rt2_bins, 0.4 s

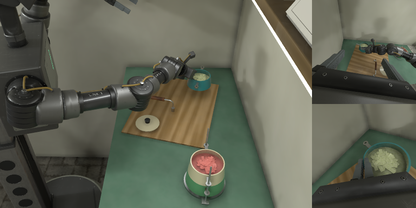R 771 149 125, 64 53 -56, 57 -81 -12, 6. L 509 292 436, 76 -40 -51, -46 -89 1, 110. Base. Camera 280 -1035 947, 19 75 -63, 97 -26 -1

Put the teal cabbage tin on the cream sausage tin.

0 128 128 140 128 128 128 255 128 128 128 128 128 128 0 128 128 128
